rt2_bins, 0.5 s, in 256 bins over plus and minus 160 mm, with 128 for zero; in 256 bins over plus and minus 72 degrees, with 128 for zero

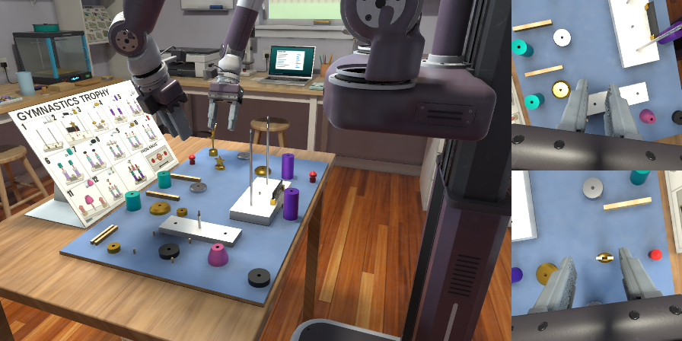R 491 -183 150, -1 46 -89, 100 2 0, 54. L 450 117 226, -16 -38 -91, -92 39 0, 24. Base. Camera 41 790 471, 30 -86 -40, -94 -33 0

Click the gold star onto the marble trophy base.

0 134 137 106 132 128 116 109 145 128 110 118 132 162 190 128 128 128
